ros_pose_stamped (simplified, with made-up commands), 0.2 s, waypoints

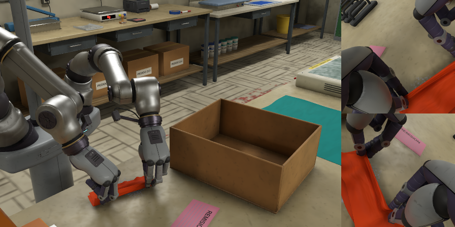R 571 -305 25, -14 7 -99, 99 9 -13, 0, tips 16 44 138, 23 59 139, 6 56 139, -11 28 71. L 637 -193 25, -8 -1 -100, -78 62 6, 0, tips 17 -44 137, 23 -58 138, 5 -55 137, -11 -28 71. Camera 1109 -880 608, -46 78 -42, 86 50 0
right_pose: {position: {x: 0.5712, y: -0.3052, z: 0.0246}, orientation: {x: -0.673, y: -0.735, z: 0.022, w: 0.075}}
right_gripper: {position: 0.0000}
right_thumb: {thumb_x: 0.0157, thumb_y: 0.0438, thumb_z: 0.1380}
right_index: {index_x: 0.0230, index_y: 0.0589, index_z: 0.1391}
right_middle: {middle_x: 0.0055, middle_y: 0.0560, middle_z: 0.1385}
right_ring: {ring_x: -0.0110, ring_y: 0.0280, ring_z: 0.0706}
left_pose: {position: {x: 0.6369, y: -0.1926, z: 0.0253}, orientation: {x: 0.434, y: -0.900, z: -0.015, w: 0.040}}
left_gripper: {position: 0.0000}
left_thumb: {thumb_x: 0.0171, thumb_y: -0.0438, thumb_z: 0.1369}
left_index: {index_x: 0.0230, index_y: -0.0579, index_z: 0.1382}
left_middle: {middle_x: 0.0055, middle_y: -0.0549, middle_z: 0.1371}
left_ring: {ring_x: -0.0110, ring_y: -0.0280, ring_z: 0.0707}

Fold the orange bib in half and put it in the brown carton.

right_pose: {position: {x: 0.5662, y: -0.3016, z: 0.0383}, orientation: {x: -0.673, y: -0.736, z: 0.022, w: 0.075}}
right_thumb: {thumb_x: 0.0201, thumb_y: 0.0757, thumb_z: 0.1243}
right_index: {index_x: 0.0210, index_y: 0.0399, index_z: 0.1311}
right_middle: {middle_x: 0.0055, middle_y: 0.0418, middle_z: 0.1301}
right_ring: {ring_x: -0.0109, ring_y: 0.0273, ring_z: 0.0714}
left_pose: {position: {x: 0.6319, y: -0.1891, z: 0.0392}, orientation: {x: 0.434, y: -0.900, z: -0.013, w: 0.037}}
left_thumb: {thumb_x: 0.0200, thumb_y: -0.0721, thumb_z: 0.1243}
left_index: {index_x: 0.0218, index_y: -0.0424, index_z: 0.1314}
left_middle: {middle_x: 0.0055, middle_y: -0.0436, middle_z: 0.1306}
left_ring: {ring_x: -0.0109, ring_y: -0.0278, ring_z: 0.0711}
